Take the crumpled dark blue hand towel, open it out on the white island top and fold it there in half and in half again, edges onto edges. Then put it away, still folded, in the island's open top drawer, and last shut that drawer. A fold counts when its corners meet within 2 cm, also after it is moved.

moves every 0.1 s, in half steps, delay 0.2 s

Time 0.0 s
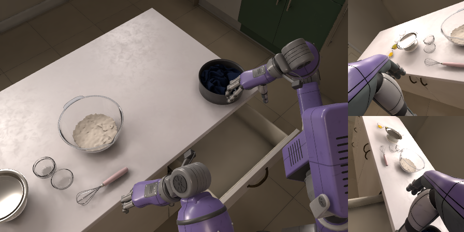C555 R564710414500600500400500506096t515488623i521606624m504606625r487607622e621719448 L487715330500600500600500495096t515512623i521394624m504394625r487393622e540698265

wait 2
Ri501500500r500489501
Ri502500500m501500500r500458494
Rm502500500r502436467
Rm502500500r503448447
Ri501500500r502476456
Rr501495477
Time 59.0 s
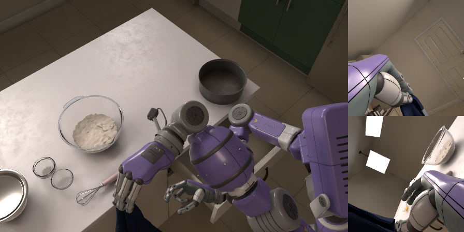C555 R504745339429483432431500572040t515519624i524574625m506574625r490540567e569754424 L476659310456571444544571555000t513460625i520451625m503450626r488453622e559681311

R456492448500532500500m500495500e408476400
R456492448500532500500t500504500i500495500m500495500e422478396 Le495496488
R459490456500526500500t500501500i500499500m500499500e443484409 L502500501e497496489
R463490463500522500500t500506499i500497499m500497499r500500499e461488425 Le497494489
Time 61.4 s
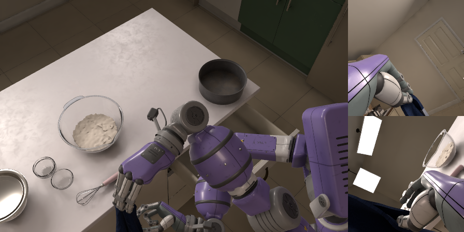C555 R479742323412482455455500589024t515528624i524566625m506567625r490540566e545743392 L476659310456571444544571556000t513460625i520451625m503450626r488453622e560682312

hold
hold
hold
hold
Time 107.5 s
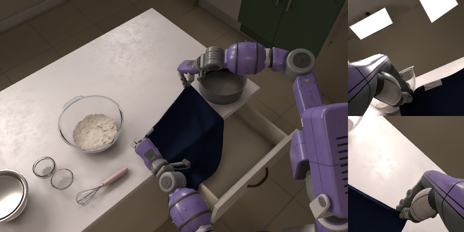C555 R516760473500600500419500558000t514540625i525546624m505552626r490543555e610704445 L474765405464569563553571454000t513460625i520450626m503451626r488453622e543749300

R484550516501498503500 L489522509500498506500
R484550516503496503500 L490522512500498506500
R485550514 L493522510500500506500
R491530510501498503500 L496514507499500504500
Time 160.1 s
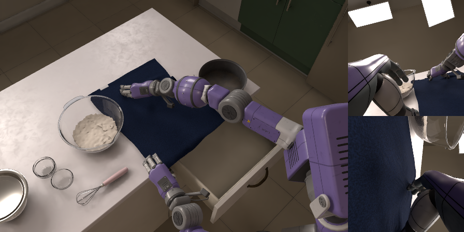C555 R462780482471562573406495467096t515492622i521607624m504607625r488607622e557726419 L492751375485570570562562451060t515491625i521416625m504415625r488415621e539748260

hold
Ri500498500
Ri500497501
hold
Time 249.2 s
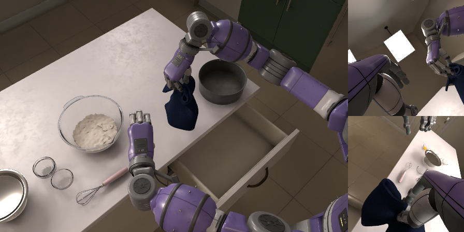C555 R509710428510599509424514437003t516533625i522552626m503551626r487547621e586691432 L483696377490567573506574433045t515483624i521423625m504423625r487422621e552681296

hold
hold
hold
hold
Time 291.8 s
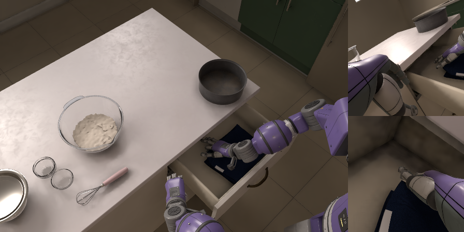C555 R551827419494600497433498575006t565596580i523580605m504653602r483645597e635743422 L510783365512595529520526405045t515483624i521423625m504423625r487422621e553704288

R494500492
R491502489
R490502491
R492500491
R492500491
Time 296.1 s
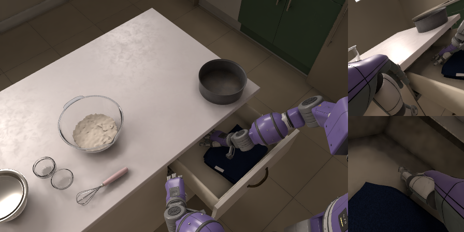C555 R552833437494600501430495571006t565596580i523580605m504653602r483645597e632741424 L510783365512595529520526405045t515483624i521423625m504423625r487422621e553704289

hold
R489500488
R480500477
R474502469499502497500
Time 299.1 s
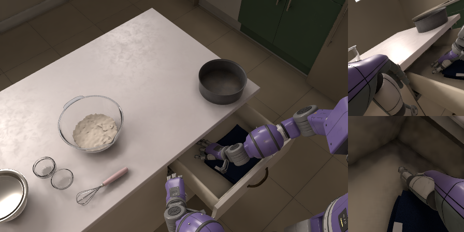C555 R545831419496600499433498575006t565596580i523580605m504653602r483645597e628747417 L510783365512595529520526405045t515483624i521423625m504423625r487422621e552704288

R499498496
R502498494
R502498494
hold
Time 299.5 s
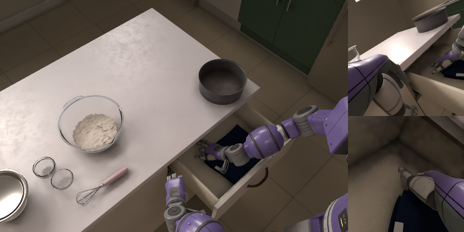C555 R545831419496600499433498575006t565596580i523580605m504653602r483645597e628747417 L510783365512595529520526405045t515483624i521423625m504423625r487422621e552704288

hold
hold
R497498501
R493496502
R490494505
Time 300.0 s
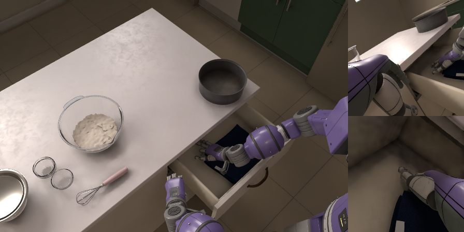C555 R545831418496600499433498575006t565596580i523580605m504653602r483645597e628747417 L510783365512595529520526405045t515483624i521423625m504423625r487422621e552704288

R489496509
R489496513
R491498516501498503500
R492498518
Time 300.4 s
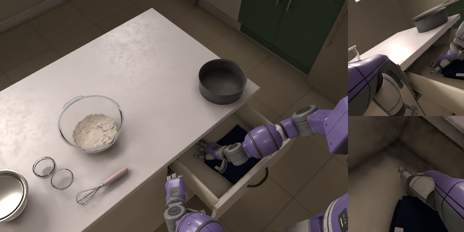C555 R543830419496600499434498575006t565596580i523580605m504653602r483645597e627746417 L510783365512595529520526405045t515483624i521423625m504423625r487422621e552704288

R495500522502498501500
R500500525502498501500
R507500525501496503500
R516502530
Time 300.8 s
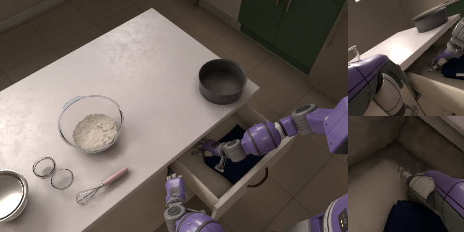C555 R542829423496600501432497574006t565596580i523580605m504653602r483645597e626746418 L510783365512595529520526405045t515483624i521423625m504423625r487422621e552704288

R521502534501496503500
R525502535
R525502533502496501500
R516502522
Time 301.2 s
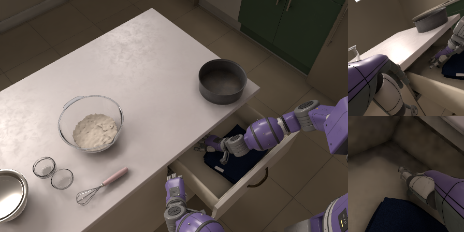C555 R545830430494600501431495572006t565596580i523580605m504653602r483645597e628744421 L510783365512595529520526405045t515483624i521423625m504423625r487422621e552704288

hold
hold
hold
R506498502498516499500
R510498503499530497500e495508490
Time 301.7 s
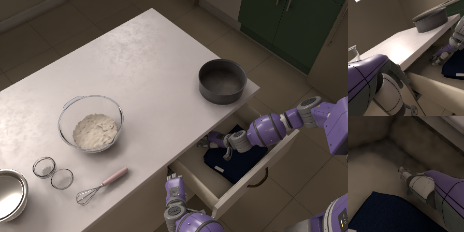C555 R548830434494600502430494571006t565596580i523580605m504653602r483645597e631741423 L510783365512595529520526405045t515483624i521423625m504423625r487422621e552704288

R511498504499536497500
R511498506499536497500
R513498506497536495500
R512496508497538495500
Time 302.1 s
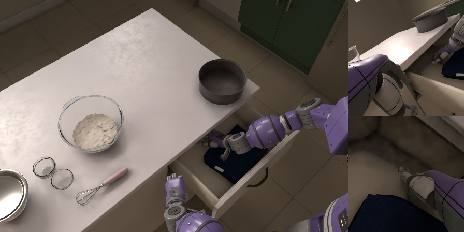C555 R549829434495600502443496582006t565596580i523580605m504653602r483645597e630743422 L510783365512595529520526405045t515483624i521423625m504423625r487422621e553704289

R511498506499536497500
R511498506499538497500
R511498506499536496500
R511498506499534496500
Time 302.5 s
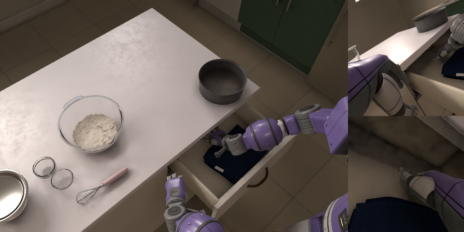C555 R552829435498600501466499594006t565596580i523580605m504653602r483645597e629746418 L510783365512595529520526405045t515483624i521423625m504423625r487422621e553704289

R507498504499522497500
hold
hold
hold
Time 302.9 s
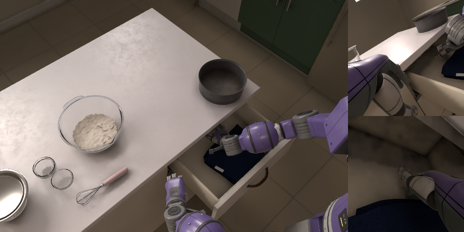C555 R554829436500600500488500599006t565596580i523580605m504653602r483645597e626749414 L510783365512595529520526405045t515483624i521423625m504423625r487422621e553704289

R491502495501484504500
R485504489500470506500
R481506486499464508500
R480504485497466510500e509486519
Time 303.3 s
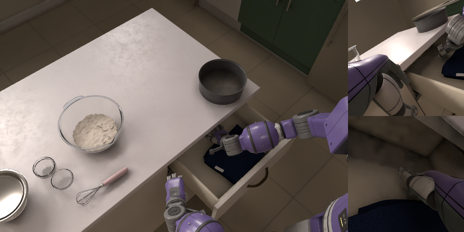C555 R553829436498600500482500598006t565596580i523580605m504653602r483645597e627748415 L510783365512595529520526405045t515483624i521423625m504423625r487422621e553704289

R481504488497466510500
R483504488498464508500
R483506486498466508500
R484506484498472508500
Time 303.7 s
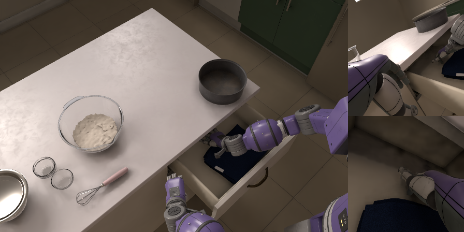C555 R549830433493600498458499591006t565596580i523580605m504653602r483645597e629746418 L510783365512595529520526405045t515483624i521423625m504423625r487422621e553704289

R486508483496474507500
R491508482496476507500
R496504486496482505500
R500504487497488503500
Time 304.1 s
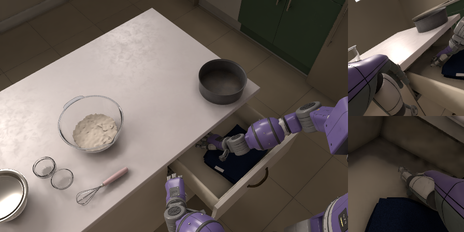C555 R546831429489599493440499580006t565596580i523580605m504653602r483645597e630744420 L510783365512595529520526405045t515483624i521423625m504423625r487422621e553704289

R502502488499494502500
R504502489
R506500489
R505500491
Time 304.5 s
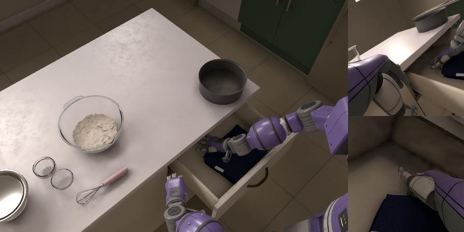C555 R545832427487599492434498575006t565596580i523580605m504653602r483645597e631744421 L510783365512595529520526405045t515483624i521423625m504423625r487422621e553704289

R505498491
R505498491
R505498491
R505498491
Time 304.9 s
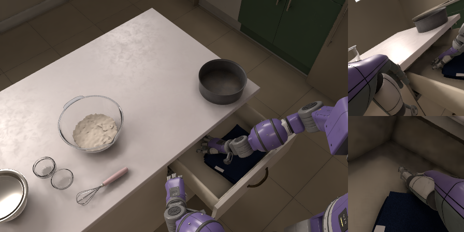C555 R547832425487599491434498575006t565596580i523580605m504653602r483645597e632744420 L510783365512595529520526405045t515483624i521423625m504423625r487422621e553704289

R505496491
R507496492
hold
hold
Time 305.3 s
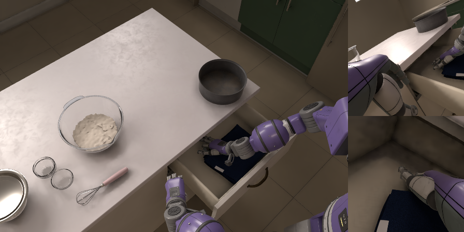C555 R548831423487599492434498575006t565596580i523580605m504653602r483645597e633744420 L510783365512595529520526405045t515483624i521423625m504423625r487422621e553704289

R500500500
hold
R499500502
R497500510
R494500519503500497500
R492500525505500497500
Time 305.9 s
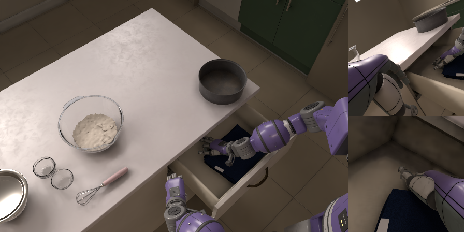C555 R548831423487599492434498575006t565596580i523580605m504653602r483645597e634744420 L510783365512595529520526405045t515483624i521423625m504423625r487422621e553704289

R492500525507500498500
R498502525507498498500
R502504521506496495500
R508506521506496495500
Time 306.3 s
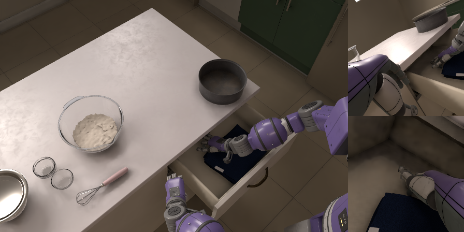C555 R547831428489599495434496575006t565596580i523580605m504653602r483645597e632744421 L510783365512595529520526405045t515483624i521423625m504423625r487422621e553704289

R510506520505496497500e497492510
R515510519505494497500
R513508519505494497500
R509506511
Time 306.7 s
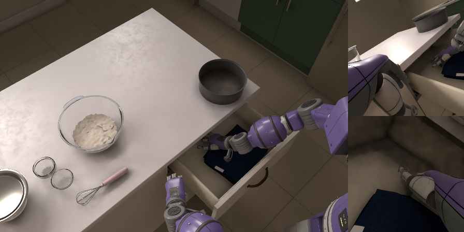C555 R549832432492600499431495572006t565596580i523580605m504653602r483645597e631743422 L510783365512595529520526405045t515483624i521423625m504423625r487422621e553704289

hold
hold
hold
R503500497
R509500492
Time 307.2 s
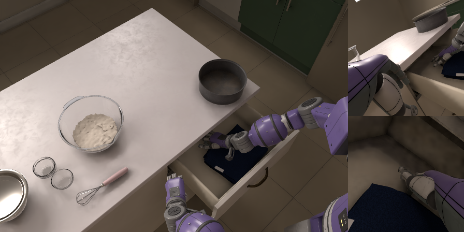C555 R550833434493600500430495571006t565596580i523580605m504653602r483645597e632742423 L510783365512595529520526405045t515483624i521423625m504423625r487422621e553704289

R509500490503500499500
R509500490
R509500490
R509500490
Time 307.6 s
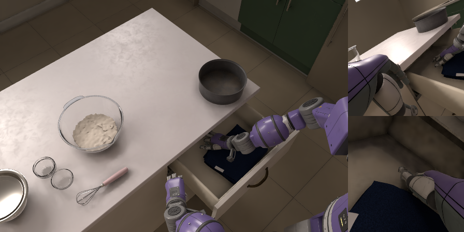C555 R551833433493600501430494571006t565596580i523580605m504653602r483645597e633742423 L510783365512595529520526405045t515483624i521423625m504423625r487422621e553704289

R509498490
R507496492
R507494492
R505494491
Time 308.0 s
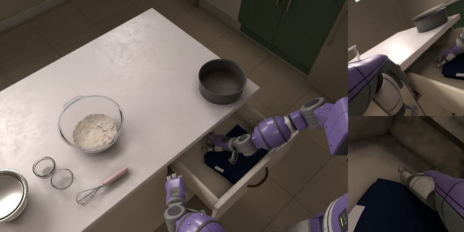C555 R553833431493600501430495571006t565596580i523580605m504653602r483645597e634742422 L510783365512595529520526405045t515483624i521423625m504423625r487422621e553704289

R504492493
R504490493497496501500
R503490490497492501500
R504492489496486501500
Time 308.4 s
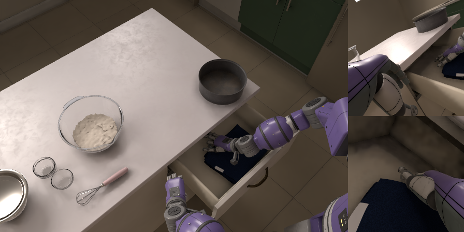C555 R554831429493600501429494571006t565596580i523580605m504653602r483645597e636742423 L510783365512595529520526405045t515483624i521423625m504423625r487422621e553704289

R500492487496478501500
R497492489493470502500
R497496491495464503500
R495498494497462501500
